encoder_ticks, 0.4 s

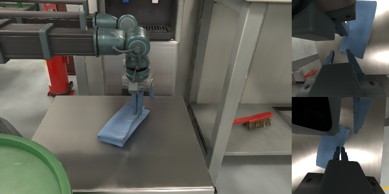R joints 44 88 90 8 -89 -76, 492 -552 489, 11 9 -99, 53 -85 -1, 4. L joints -50 195 200 17 -76 -100, 553 -525 505, -6 -37 -93, -55 78 -28, 40. Torso joints 237. Camera 56 -971 909, 64 57 -52, 68 -74 3
2549,88,90,2138,1038,1185,4,1484,195,200,2242,1189,913,40,237

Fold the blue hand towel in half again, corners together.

2545,73,76,2125,1114,1218,7,1477,198,203,2216,1164,888,30,237
